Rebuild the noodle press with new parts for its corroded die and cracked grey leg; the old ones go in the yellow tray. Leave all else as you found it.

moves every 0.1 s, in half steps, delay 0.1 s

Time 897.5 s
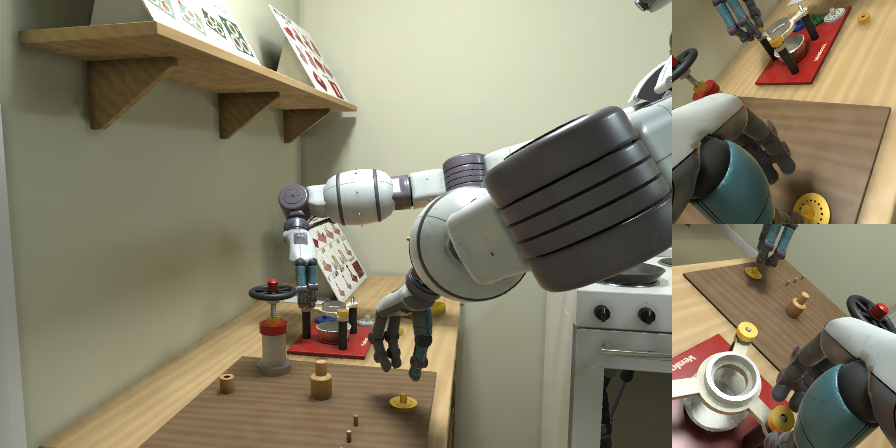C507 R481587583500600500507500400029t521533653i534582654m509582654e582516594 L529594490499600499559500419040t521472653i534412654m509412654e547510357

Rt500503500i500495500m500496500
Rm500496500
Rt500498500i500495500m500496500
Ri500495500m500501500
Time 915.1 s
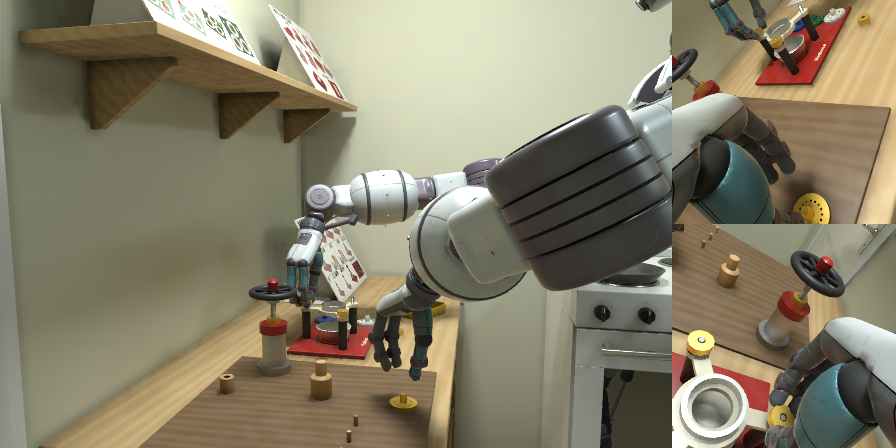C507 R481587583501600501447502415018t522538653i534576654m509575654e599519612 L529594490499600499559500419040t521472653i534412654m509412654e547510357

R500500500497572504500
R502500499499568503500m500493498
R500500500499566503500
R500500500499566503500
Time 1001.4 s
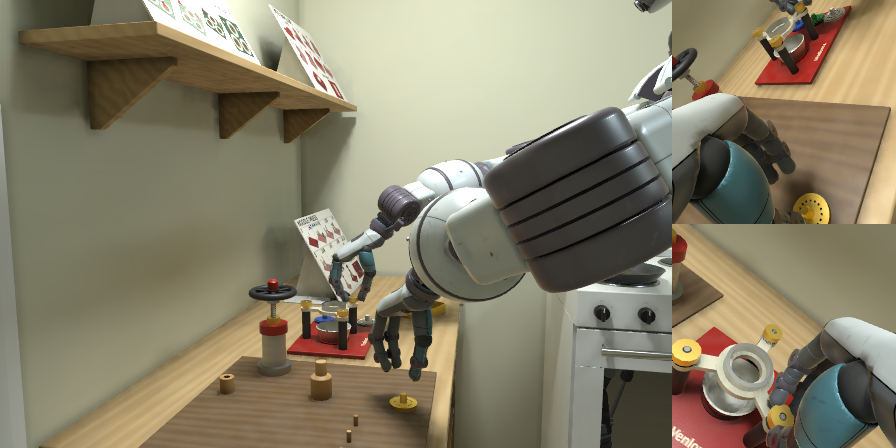C507 R510587592501600499402501519018t521537653i534577654m508576654e637505639 L529594490499600499559500419040t521472653i534412654m509412654e547510357

R500500496503580501500e453528474
R500500496502580499500e442522469
R500500496504580498500e436524463
R500500496504580498500e433528456
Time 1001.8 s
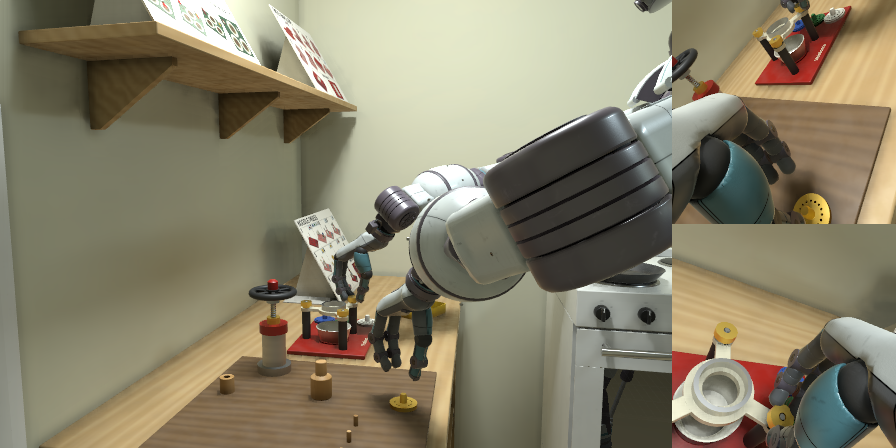C507 R510587592500600498429501570018t521537653i534576654m508575654e629511635 L529594490499600499559500419040t521472653i534412654m509412654e547510357

R500500496504576498500e431516457
R500500496503560496500e442506465
R498500496503540496500e457504473
R499500498502522499500
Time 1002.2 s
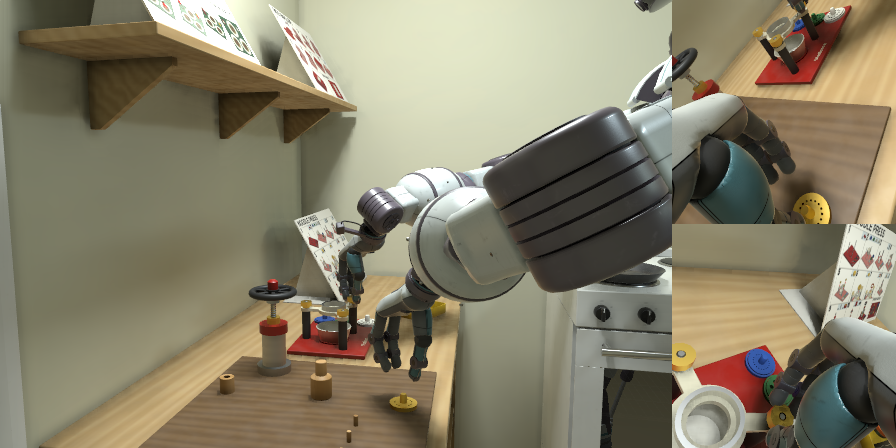C507 R510587592500600499473501596018t521537653i534576654m508575654e615515626 L529594490499600499559500419040t521472653i534412654m509412654e547510357

R501500497502508499500
hold
hold
hold
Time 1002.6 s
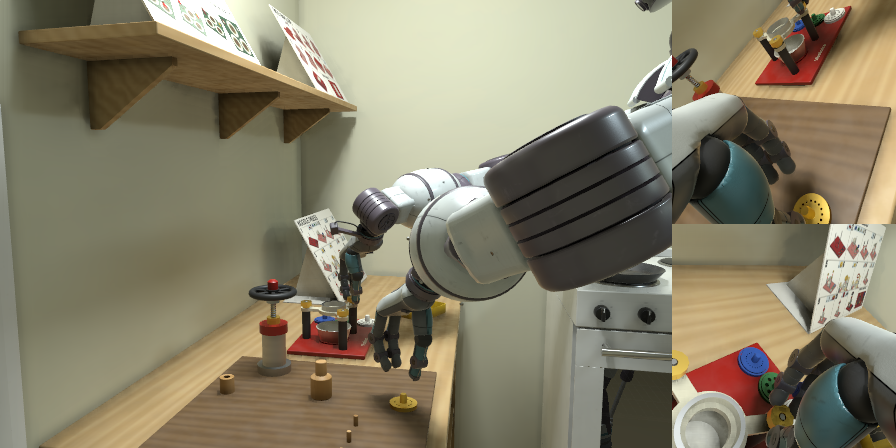C507 R510587592500600500476500597018t521537653i534576654m508575654e614516625 L529594490499600499559500419040t521472653i534412654m509412654e547510357

hold
Rt501508498i499494499m500494498
Rt500503499i500498499m500498499
Rt500499500i500501500m500501500
hold
Rt500499500i500501500m500501500
Rt500499500i500501500
Rt500497500i500503500m500503500
Rt500496500i500505500m500507499
Rm500508499
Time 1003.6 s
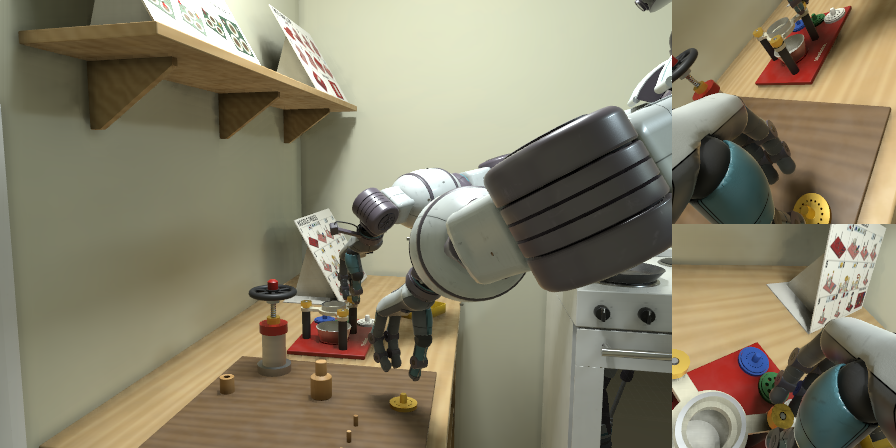C507 R510587591500600500476500597024t521535653i534580654m508579655e613515625 L529594490499600499559500419040t521472653i534412654m509412654e547510357

Rm500504500
R500500500500496500500i499501500
R500500500500474500500t501500500
R501500502500448500500m501499500
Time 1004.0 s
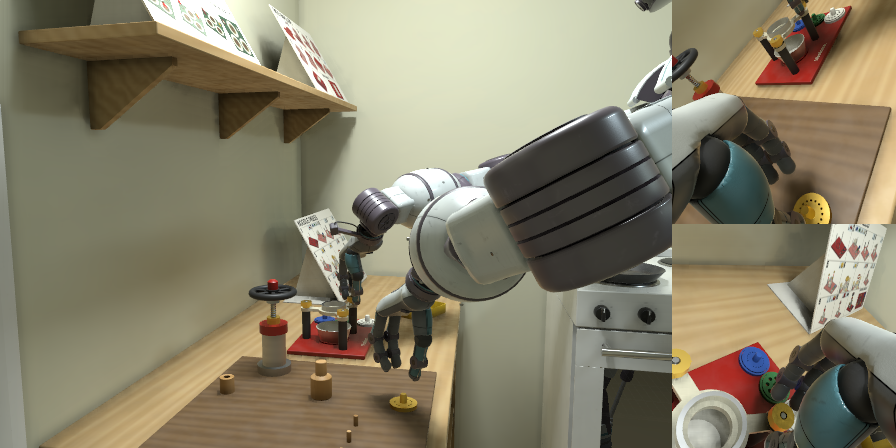C507 R510587591500600500475500597032t521532653i534584654m508585654e614515625 L529594490499600499559500419040t521472653i534412654m509412654e547510357

R502500504498424501500e561470545
R504498503498406501500e576462551
R504498503498398501500e581464548
R501498502496398502500e575466540
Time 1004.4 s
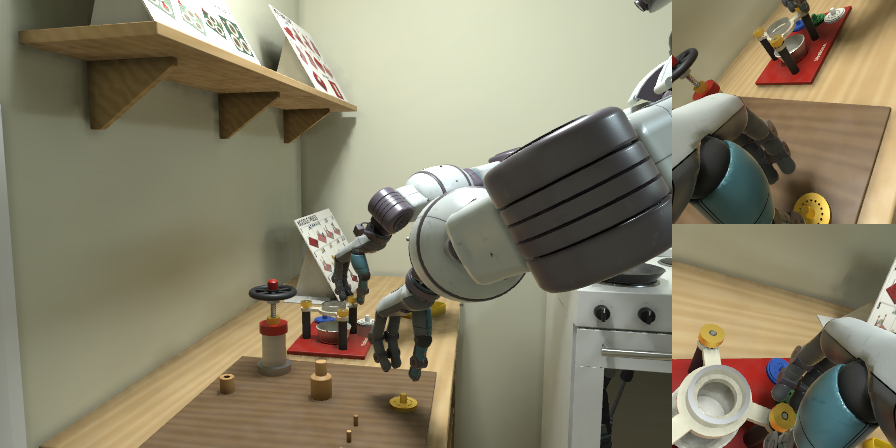C507 R510587591501600501431500572032t521532653i533584654m509584654e624510633 L529594490499600499559500419040t521472653i534412654m509412654e547510357

R501498502496408502500e558468531
R499498503496418502500e540470522
R499500503496426502500e522466516
R499498503495436503500e507462510
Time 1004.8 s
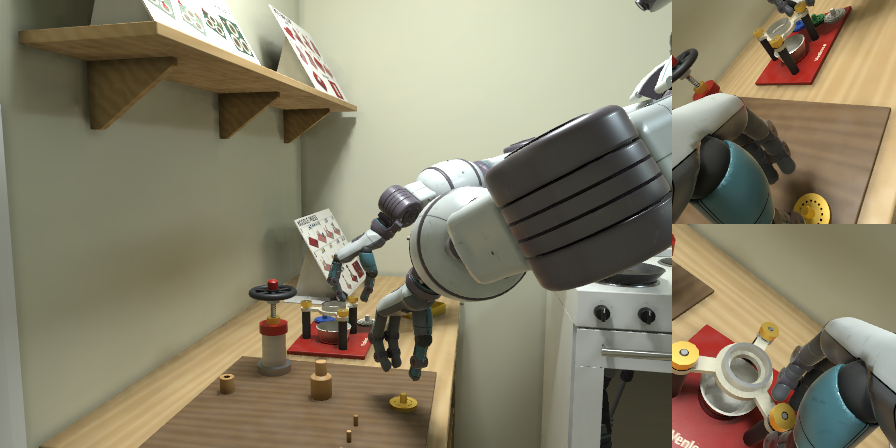C507 R511588591502600502400501506032t521532653i533584654m509584654e636501640 L529594490499600499559500419040t521472653i534412654m509412654e547510357

R500496504496444500500e500468504
R497496504496448500500e494480501
R499500503497448499500
R499500503498448501500
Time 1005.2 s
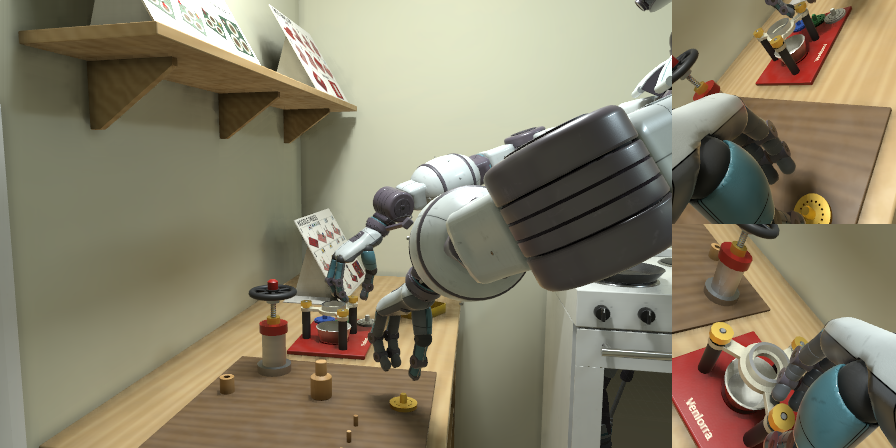C507 R511587592501600501406501465032t521532653i533584654m509584654e635497640 L529594490499600499559500419040t521472653i534412654m509412654e547511357

R496496502498448501500e485512492
R498500501497446499500e478516487
R497500499497442499500e469524484
R497500499497432499500e459530476
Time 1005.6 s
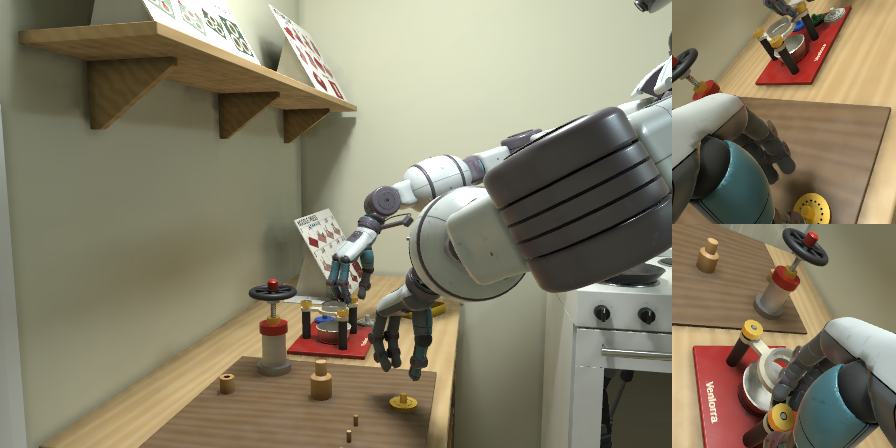C507 R510587592500600500427500431032t521532653i533584654m509584654e630501638 L529594490499600499559500419040t521472653i534412654m509412654e547510357

R498502501499424498500e443532468
R496496502500412500500e426524457
R499502498499402498500e408518444
R498500496501398497500e397510434
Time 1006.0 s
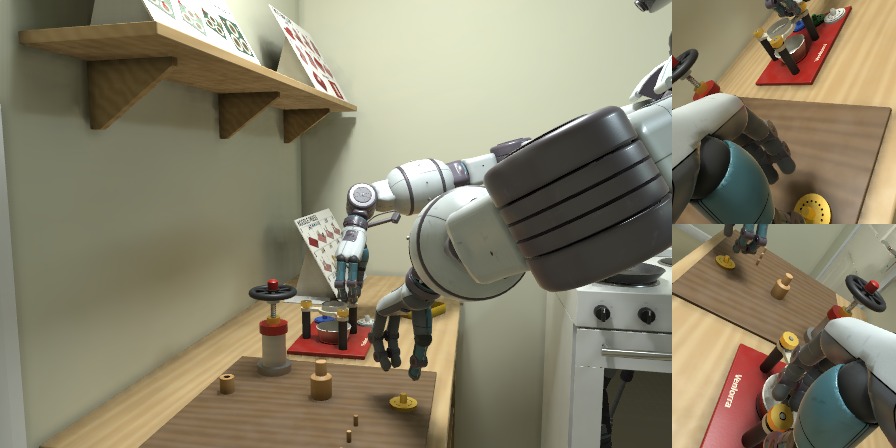C507 R510587592499600500469500405032t521532653i533584654m509584654e621505633 L529594490499600499559500419040t521472653i534412654m509412654e547510357

R496498497501396497500e393500427
R497500499501396497500e397494422
R499500498503398496500e407490424
R499498498504416498500e428488438
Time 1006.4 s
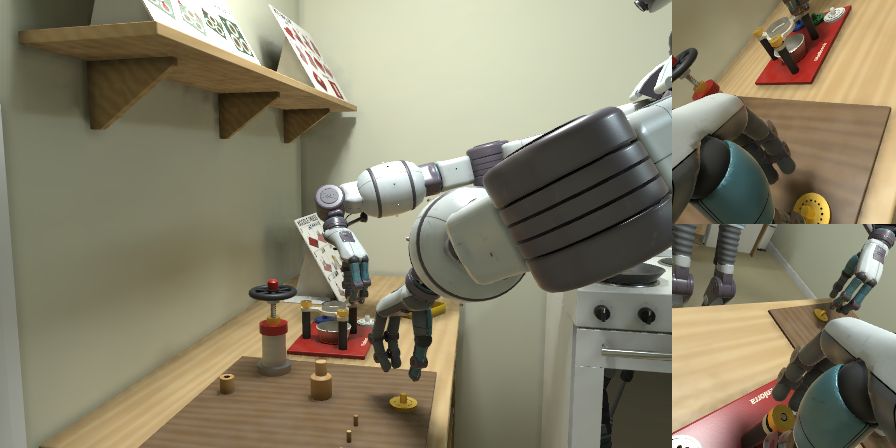C507 R510587592499600498551499414032t521532653i533584654m509584654e597506615 L529594490499600499559500419040t521472653i534412654m509412654e547510357

R499498498503442496500e453490457
R500498500503468496500
R500500500504488498500
hold
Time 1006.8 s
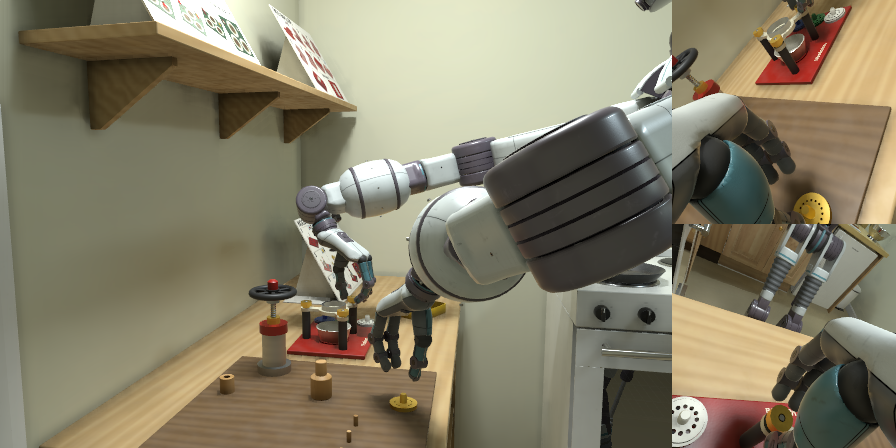C507 R510587591500600498578499438032t521532653i533584654m509584654e591505610 L529594490499600499559500419040t521472653i534412654m509412654e547510357

hold
hold
hold
hold
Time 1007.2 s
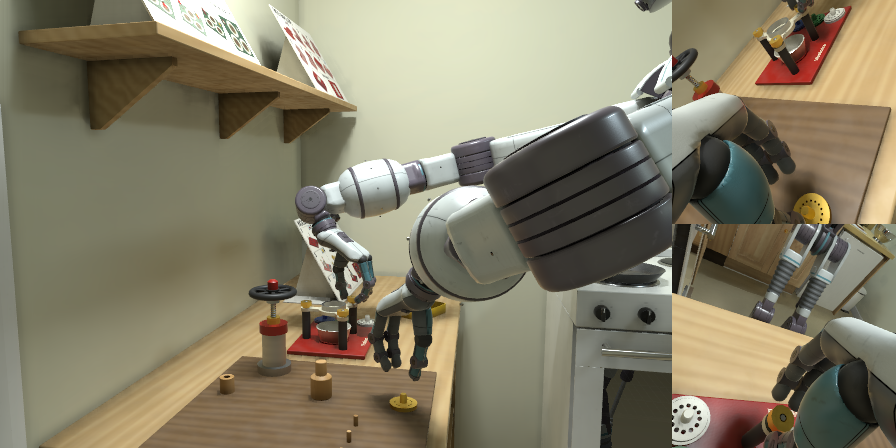C507 R510587592500600500579500438032t521532653i533584654m509584654e591504610 L529594490499600499559500419040t521472653i534412654m509412654e547510357

Rt500501500i500499500m500499500
Rt500504500i500496500m500495500
hold
Rt500504500i500496500m500495500
Rt500503500i500496500m500495500
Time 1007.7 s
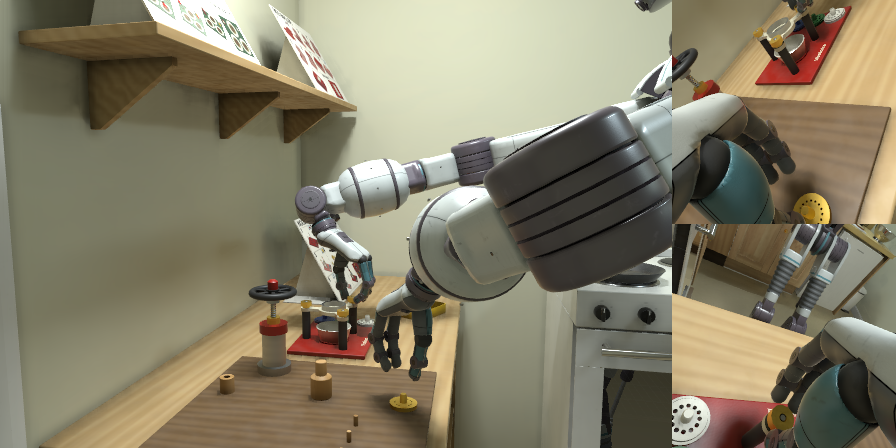C507 R510587592500600500579500438025t522535653i533581654m509580654e591504610 L529594490499600499559500419040t521472653i534412654m509412654e547510357

Rt500498500i500496500m500495500
R500500500500502500500i500496500m499500500
R500502500500520500500i500495500
R500502500500540500500t500501500i501500500m500498499
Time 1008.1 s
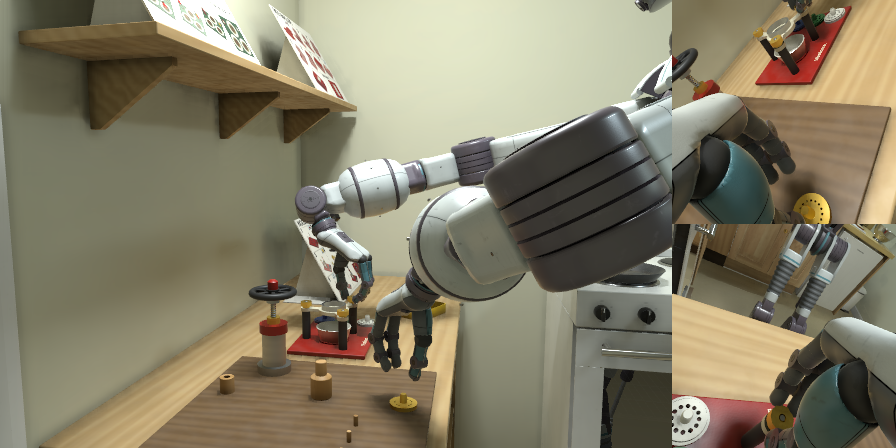C507 R510587592500600500577500437023t522534653i533576655m509578655e592505610 L529594490499600499559500419040t521472653i534412654m509412654e547510357

R501502502500558500500t500507499i500498499m500495499
R501500502500572500500t501512498i499496498m500493498e555504551
R502500504498578501500t501513497i499494498m500493498e568502558
R501498502498580501500e575502558
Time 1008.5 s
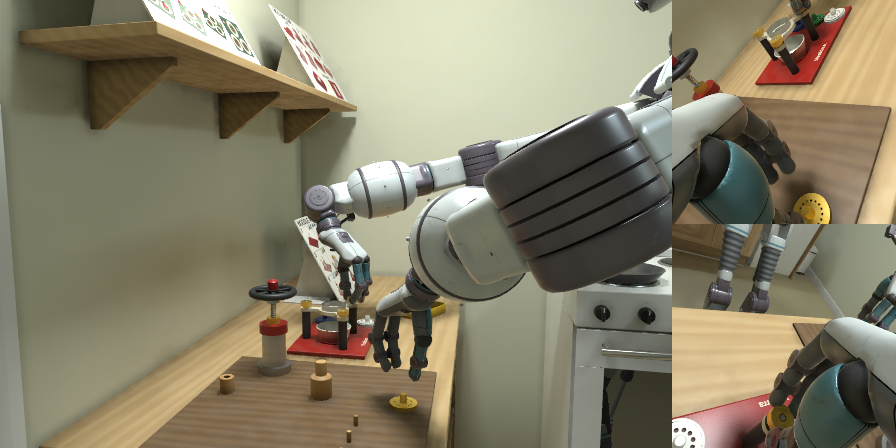C507 R510587592501600501542501409018t521537653i534576654m509575654e602506619 L529594490499600499559500419040t521472653i534412654m509412654e547510357

R503498501499580503500t502512497i499493498m500493497e581502557
R503500501499580503500e585498556
R503498501497580504500e583494552
R503500501496580502500e581490548
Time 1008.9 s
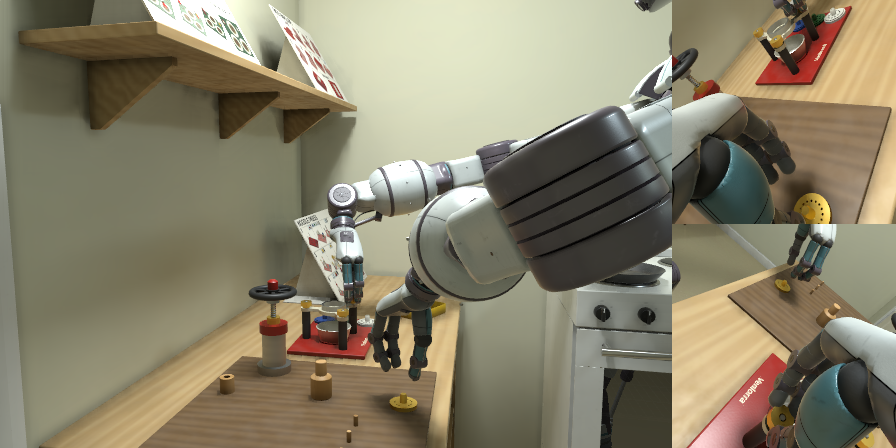C507 R510587592501600501485501401017t521537653i534575654m509575654e618505630 L529594490499600499559500419040t521472653i534412654m509412654e547510357

R503500501499580503500e574482543
R503500501499578503500e566474536
R503498501499570503500e550468528
R504500498499562503500e536466522
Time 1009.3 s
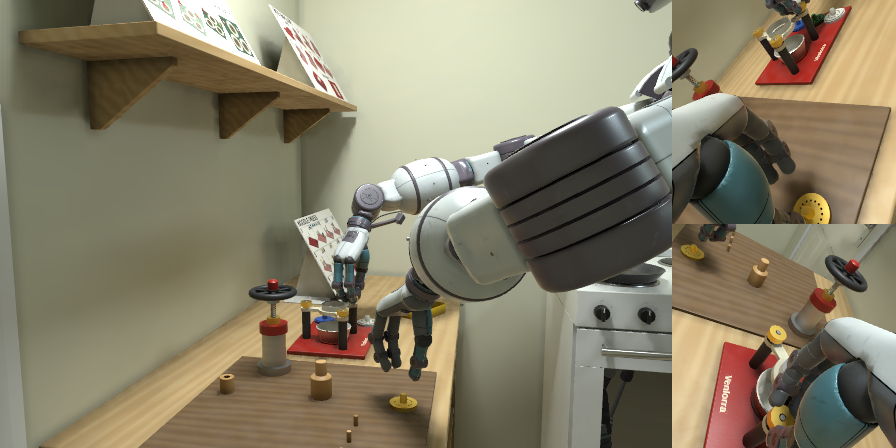C507 R510587592501600500433501425017t521537653i534575654m509575654e630500638 L529594490499600499559500419040t521472653i534412654m509412654e547510357

R504500498499558503500e526464516
R504498498499554503500e519468511
R504498498501552502500e519494506
R504500498500552500500e521524505
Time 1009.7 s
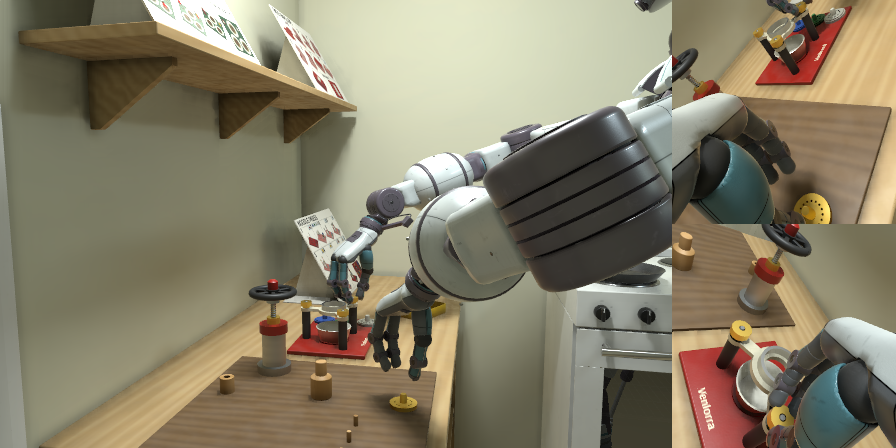C507 R510587592501600500411501455017t521537653i534575654m509575654e633495640 L529594490499600499559500419040t521472653i534412654m509412654e547510357

R504500498500554500500e517528503
R504500498503554501500
R503498496503558501500
R503500496503568501500
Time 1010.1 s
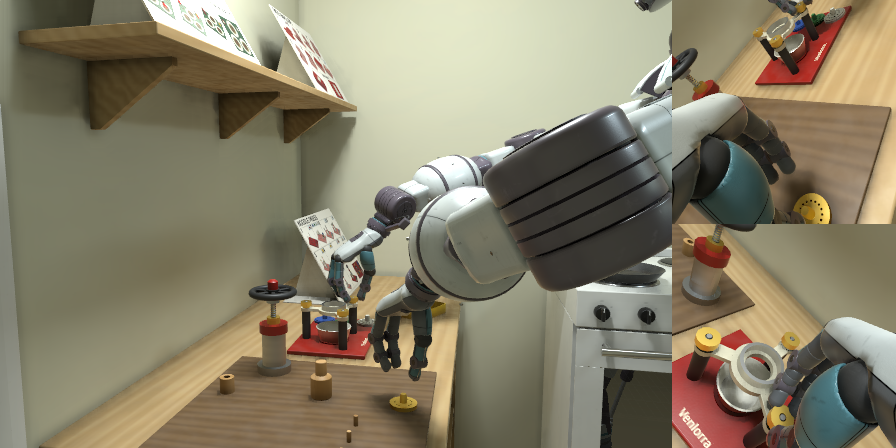C507 R510587592501600500400501497017t521538653i534575654m509575654e636500640 L529594490499600499559500419040t521472653i534412654m509412654e547510357

R503500496503574501500t504512497m499492497e478528487
R503500496503578501500e464524482
R501500497502580499500e451526475
R500500496502580499500e442526469
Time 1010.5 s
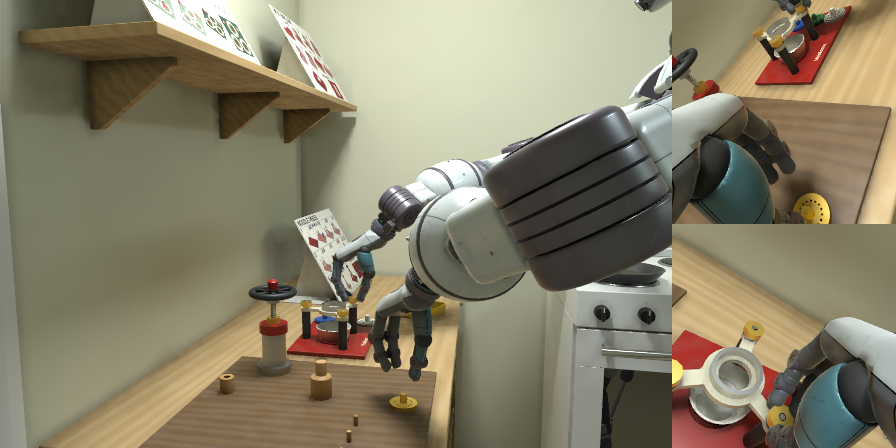C507 R510587592500600499410501543016t522538653i534575654m509575654e632505638 L529594490499600499559500419040t521472653i534412654m509412654e547510357

R500500496504580498500e436526463
R500500496504580498500e431526457
R500500496504574498500e435524457
R500500496504556498500e450520463
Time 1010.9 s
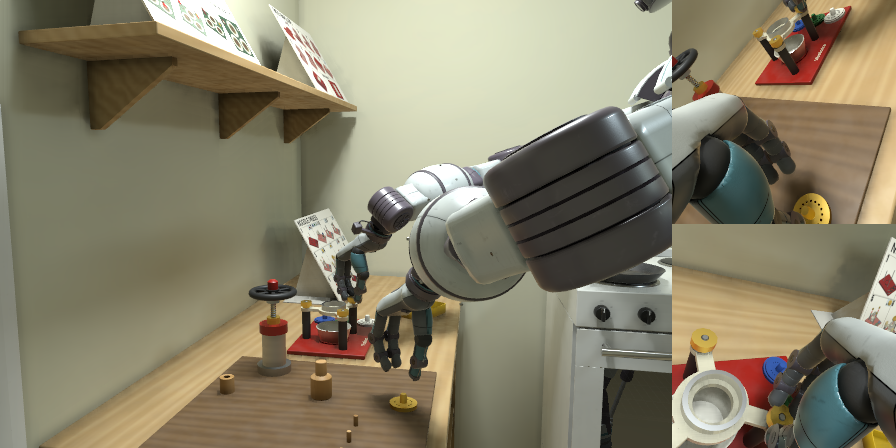C507 R510587592500600499449501586016t523538653i534575654m509574654e620510631 L529594490499600499559500419040t521472653i534412654m509412654e547510357

R500500496503536496500e464514473
R500500496501518497500
hold
R500500496502500499500t501512497m500494498
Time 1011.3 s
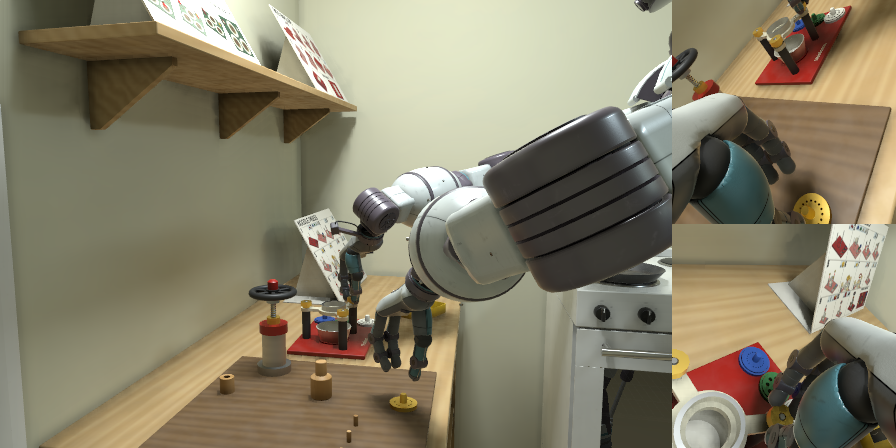C507 R510587592500600499477501597016t523538653i534576654m509574654e613514626 L529594490499600499559500419040t521472653i534412654m509412654e547510357

hold
hold
hold
Rt500508498i498494498m500495498
